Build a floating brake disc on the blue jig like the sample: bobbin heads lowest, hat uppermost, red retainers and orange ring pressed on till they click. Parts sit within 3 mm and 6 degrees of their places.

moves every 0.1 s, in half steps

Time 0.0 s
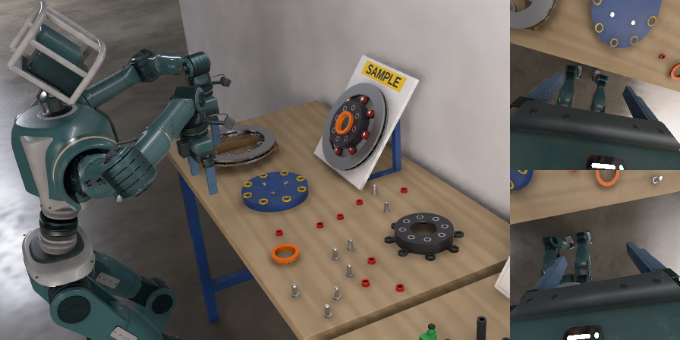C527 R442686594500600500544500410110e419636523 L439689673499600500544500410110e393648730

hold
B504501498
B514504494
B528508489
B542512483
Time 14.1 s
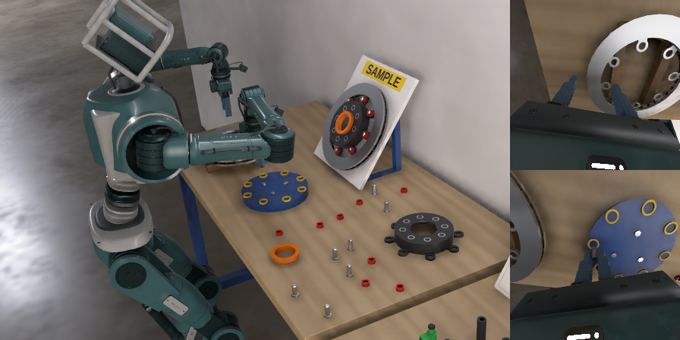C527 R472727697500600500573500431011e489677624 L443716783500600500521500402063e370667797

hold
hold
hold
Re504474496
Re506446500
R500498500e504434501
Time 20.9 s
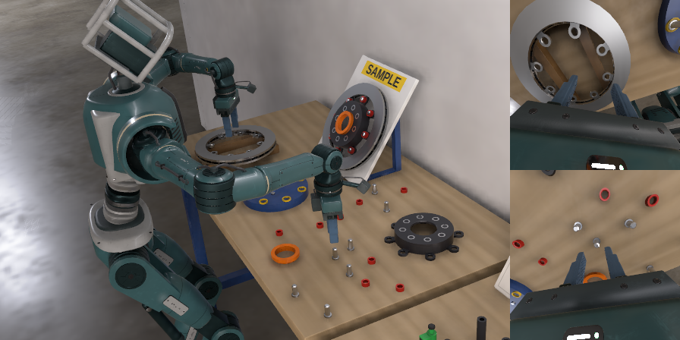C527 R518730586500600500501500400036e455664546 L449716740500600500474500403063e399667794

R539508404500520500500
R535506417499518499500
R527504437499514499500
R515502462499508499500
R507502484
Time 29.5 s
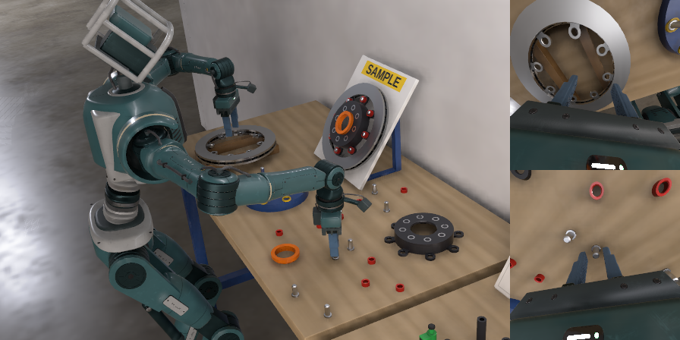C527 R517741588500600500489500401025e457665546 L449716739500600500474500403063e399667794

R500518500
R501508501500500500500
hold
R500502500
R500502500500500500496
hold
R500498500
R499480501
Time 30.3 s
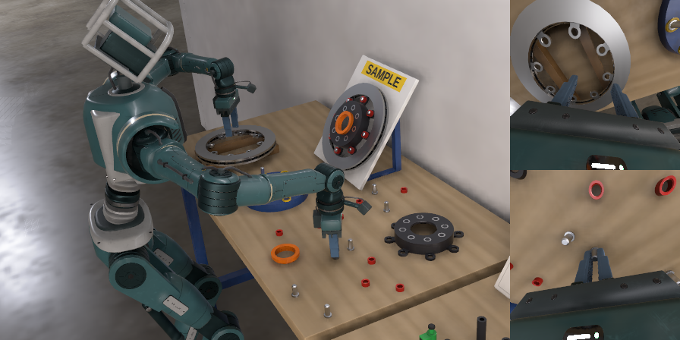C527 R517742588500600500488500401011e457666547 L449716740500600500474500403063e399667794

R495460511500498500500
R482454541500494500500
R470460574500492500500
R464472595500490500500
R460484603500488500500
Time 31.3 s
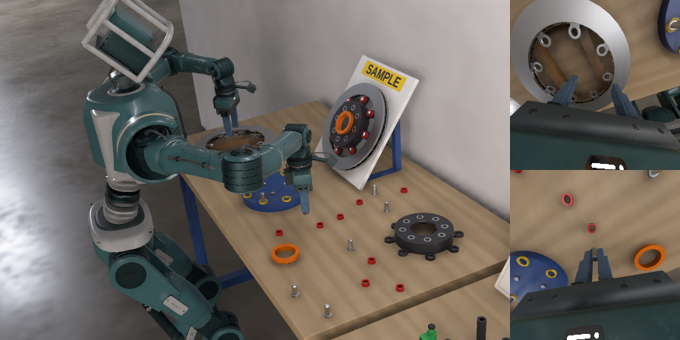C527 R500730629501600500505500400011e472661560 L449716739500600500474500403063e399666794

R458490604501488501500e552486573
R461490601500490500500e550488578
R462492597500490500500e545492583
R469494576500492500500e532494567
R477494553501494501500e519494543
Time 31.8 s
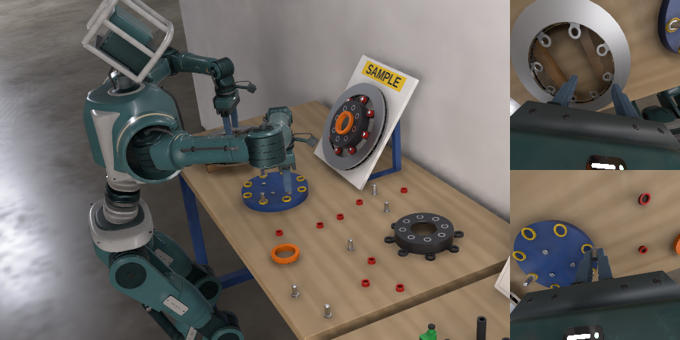C527 R490728654500600500514500401011e484658580 L449716740500600500474500403063e399666794

R489496528503496500500
hold
hold
hold
hold
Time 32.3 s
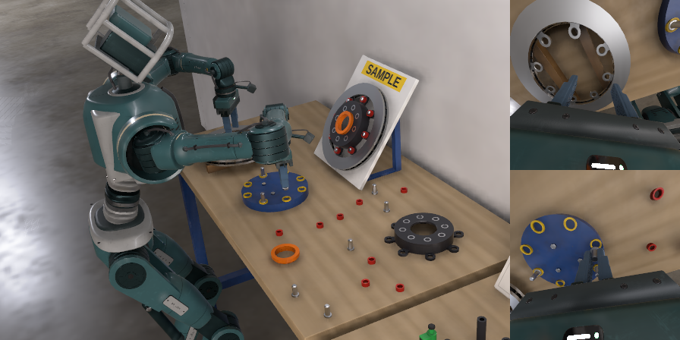C527 R488727657500600501516501401011e485657583 L449716739500600500474500403063e399667794

R500512497
R500526497499500501500
R499534499
R500536500
R500528500
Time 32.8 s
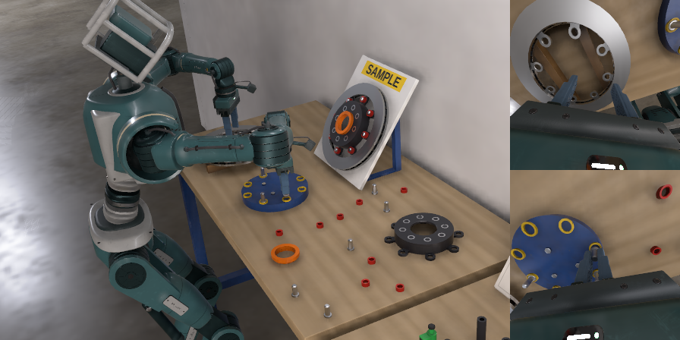C527 R488733657499600500516500401011e486660584 L449716740500600500474500403063e399667794

R500520500
hold
hold
hold
R500502500500500500515
R500502500500500500511
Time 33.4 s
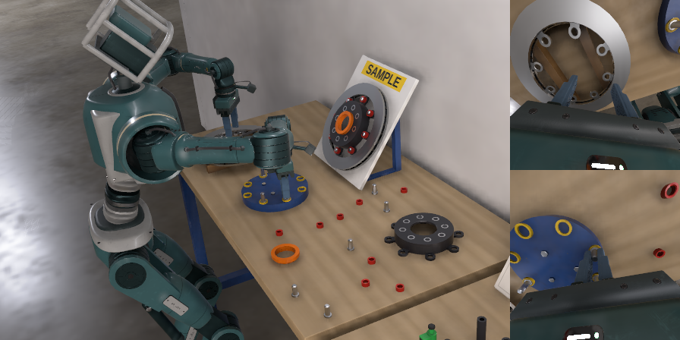C527 R488736657499600500516500401014e486662584 L449716739500600500474500403063e399667794

hold
hold
R500488500
R500466500
R510446484500500500514
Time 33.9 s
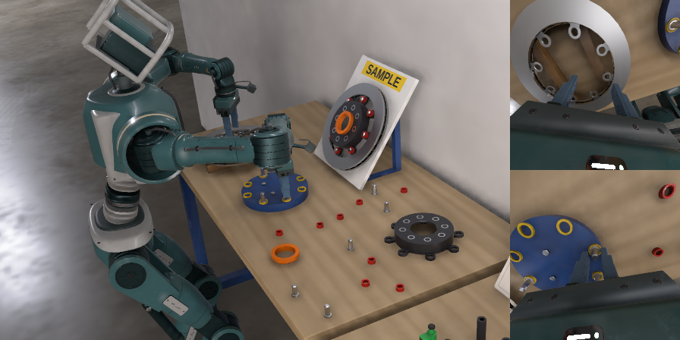C527 R488733657499600500516500401022e486660583 L449716739500600500474500403063e399667794

R526438458
R543452433
R555480417e463492431
R560504408
R562512404
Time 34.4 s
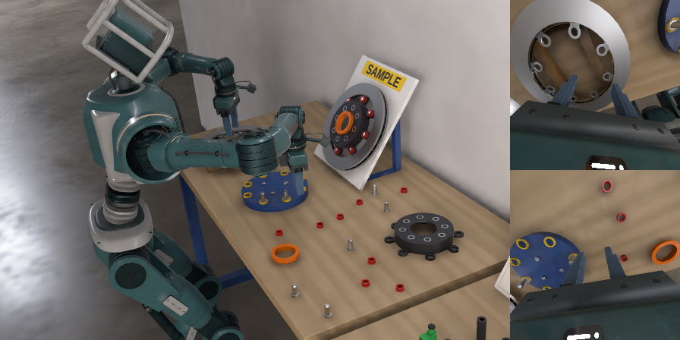C527 R500724640499600500516500401036e478657568 L449716739500600500474500403063e399667794

R560516405499502499500
R560516405
R560514405
R560514405e474508469
R562514407e480504478
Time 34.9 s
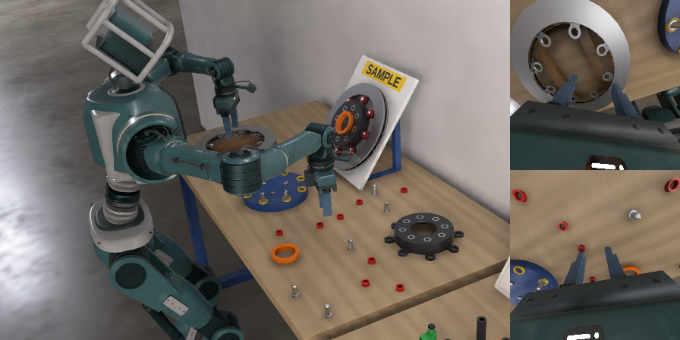C527 R516728615500600500515500401036e469661557 L449716740500600500474500403063e399666794

R560514408e486502486
R552512420
R541506440
R523504464
R510502484
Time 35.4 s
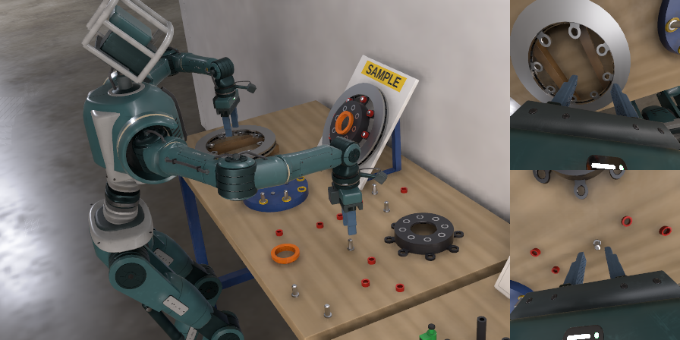C527 R528731596500600500515500401036e467662555 L449716739500600500474500403063e399667794

R503500497
R501500501500502500500
hold
hold
R494512500500500500494
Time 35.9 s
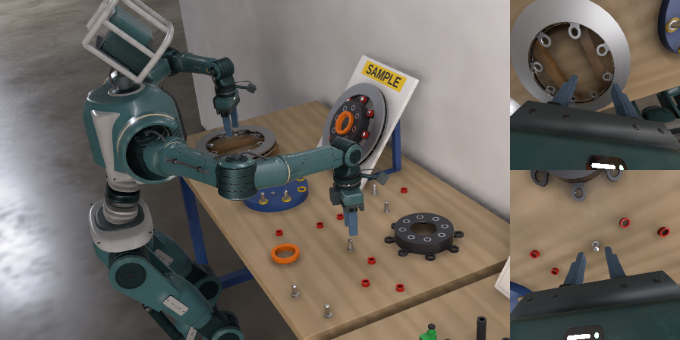C527 R529731596500600499514499401036e467662555 L449716739500600500474500403063e399667794

R492526500
R493538499
R496542499
R497540500
R500530500500500500478
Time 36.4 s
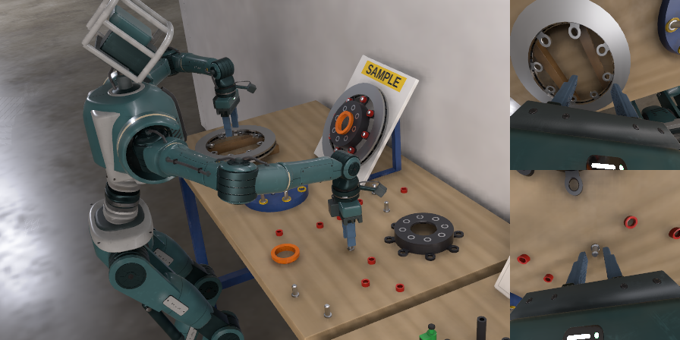C527 R527740596500600500514500401030e467665555 L449716739500600500474500403063e399667794

R500518500
hold
R500502500
hold
R500502500500500500496
hold
R500498500
R499480501
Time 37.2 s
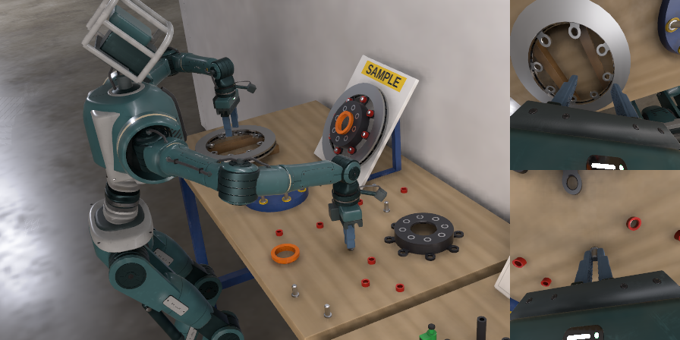C527 R527742596500600500514500401011e467666555 L449716739500600500474500403063e399667794

R496458513501498499500
R484452546501494499500
R470460580500492500500
R464474601499490501500e527484529
R462484608499488501500e535482539
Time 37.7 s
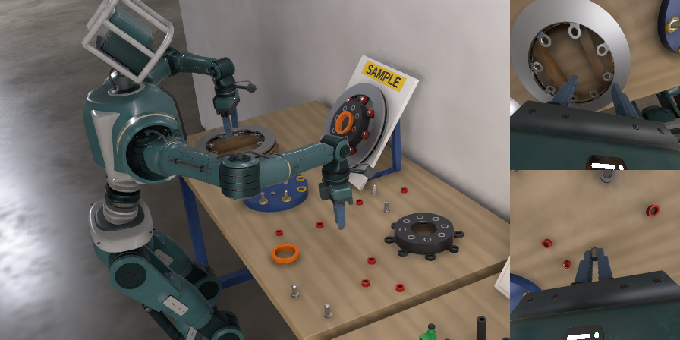C527 R522732610500600500520500402011e470663558 L449716740500600500474500403063e399667794

R461490610500488500500e536488543
R460490608501488501500e539492552
R460490608501488501500e539488557
R461490607500488500500
R461492607500488500500
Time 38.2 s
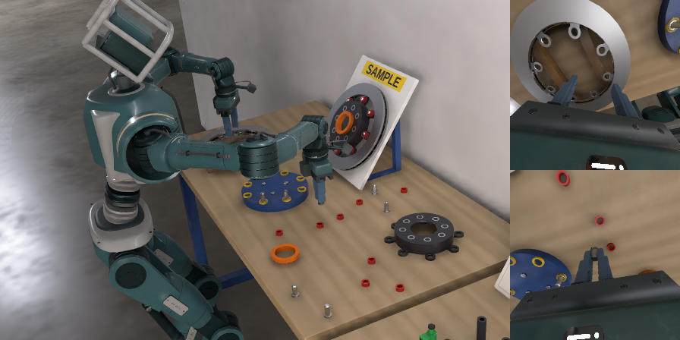C527 R511730639500600500530499405011e480659572 L449716739500600500474500403063e399666794

R461492607501488501500
R462490608501490501500
R464490604500490500500
R470492583501490499500
R480494556e511494546
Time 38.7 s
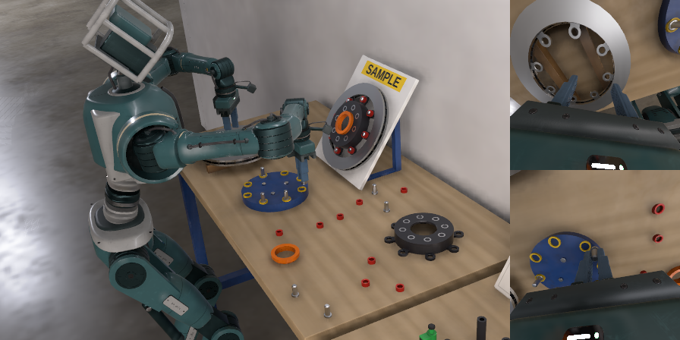C527 R502728666500600499540500408011e488658592 L449716740500600500474500403063e399666794

R489496528e505494524
R496498510500498500500e502496510
Re500500500
hold
R500502500
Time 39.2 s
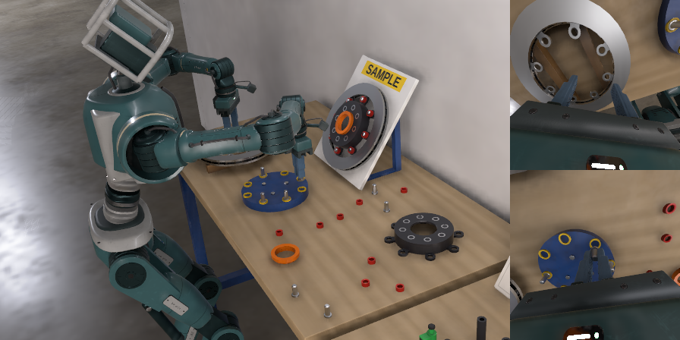C527 R500727669500600500541500409011e489658596 L449716739500600500474500403063e399666794

R500514500
R500526500
R501534499
R501534499
R500528500
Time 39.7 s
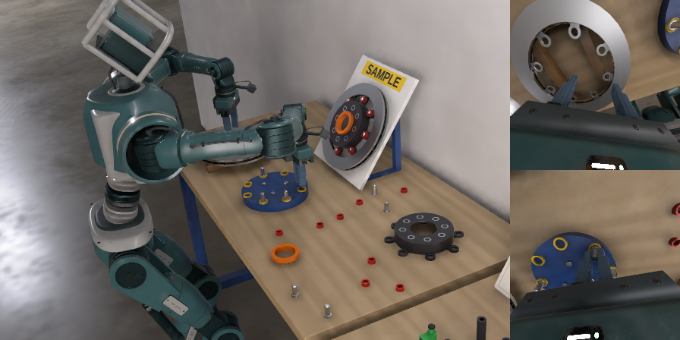C527 R500734669500600500541500409011e489661596 L449716739500600500474500403063e399666794

R500520500
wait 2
R500502500
hold
R500502500501502501514
R500502500501502501511
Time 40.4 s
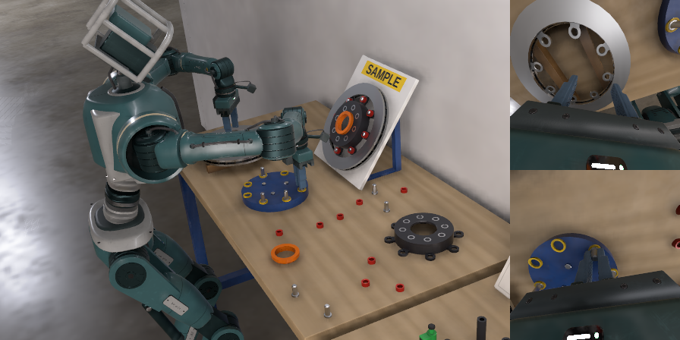C527 R500736669499600500541500409015e489662596 L449716740500600500474500403063e399666794

R500500500500500500500
hold
R500496500
R499478499
R500458489500502500514
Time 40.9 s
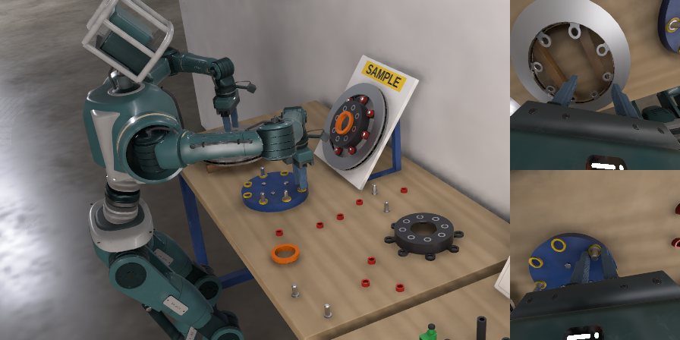C527 R500734669499600500541500409022e489662596 L449716740500600500474500403063e399666794

R503454453500508500500
R505466416500514500500e474476417
R506480392500518500500
R506492387500520500500
R506498387500520500500
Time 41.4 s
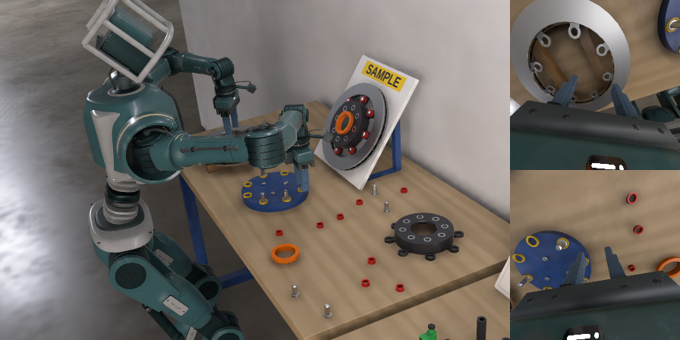C527 R502726648500600501529501404036e482658576 L449716739500600500474500403063e399667794

R505500385500518500500
R505502385499518501500
R508502385499520501500
R508500385499520501500
R506498387500520500500
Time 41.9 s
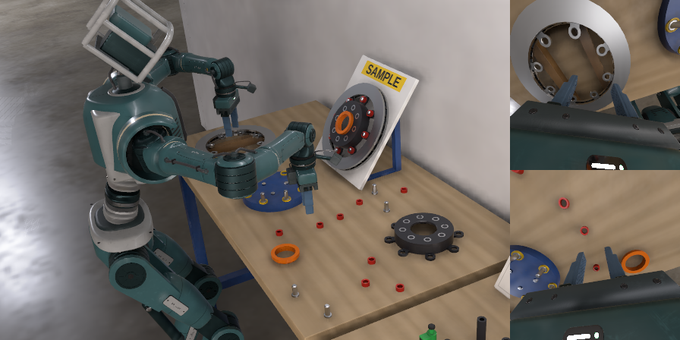C527 R503726618500600501511501401036e465662553 L449716739500600500474500403063e399667794

R506500387500518500500
R506500387500518500500
R508500385497520500500
R506500387497520500500
R506500387500520500500
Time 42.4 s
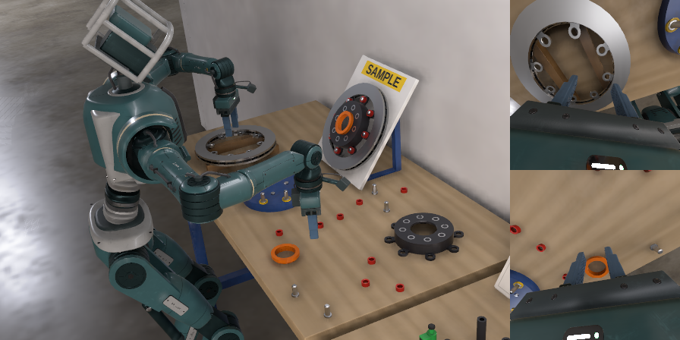C527 R506726587500600500494500400036e446666540 L449716739500600500474500403063e399667794

R505500385500520500500
R506500387500518500500
R506500387499518501500
R506500387497520500500
R506500387499520499500e479510496
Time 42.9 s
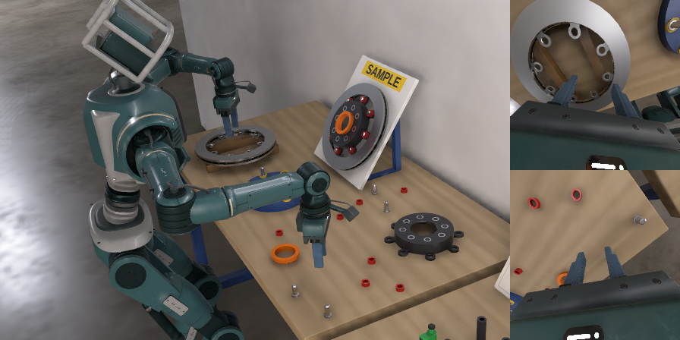C527 R507726557500600500476500403036e435668536 L449716740500600500474500403063e399667794

R508506388500518500500e486510497 Le501492501
R506512395500518500500e497504500
R506520422497514500500e501500501
R503526453497508500500
R504518479
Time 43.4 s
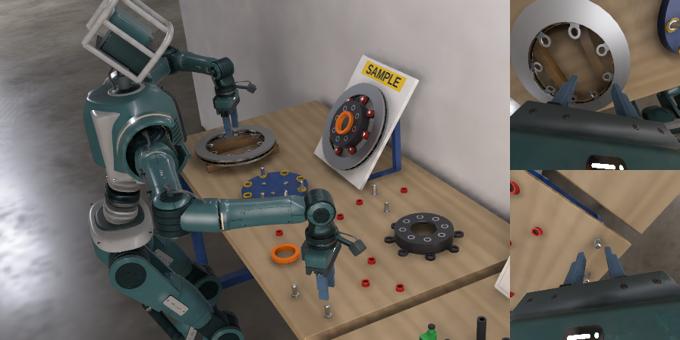C527 R509730534500600500463500407036e434669536 L449716739500600500474500403063e399665794

R501508493
hold
hold
R497512503499500499494
R494524506
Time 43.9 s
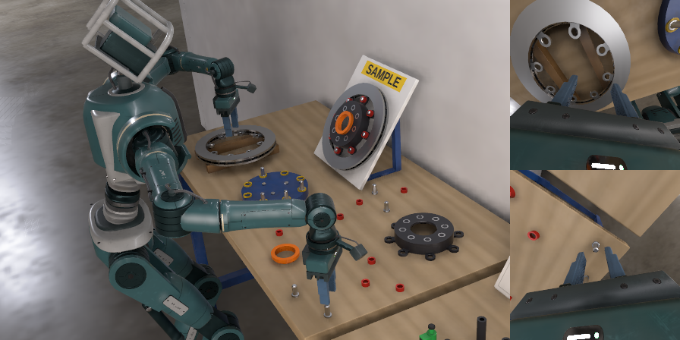C527 R509731533500600499463499407032e433669536 L449716739500600500474500403063e399665794

R493536504
R497540503
R499538501
R500528500501502499478
R499518499
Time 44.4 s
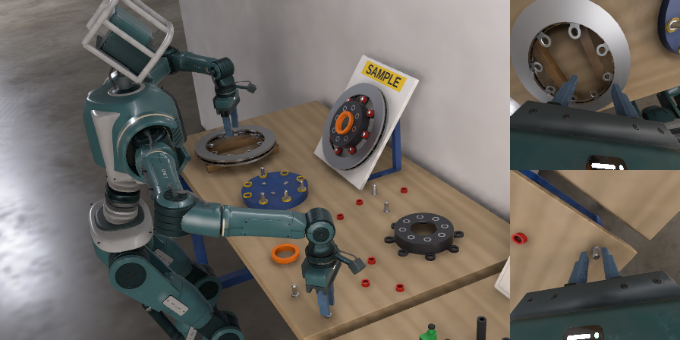C527 R508741534500600499463499407021e434669536 L449716739500600500474500403063e399665794

R500508500500500500500
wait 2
R500502500500500500496
hold
R500498500
R499480501
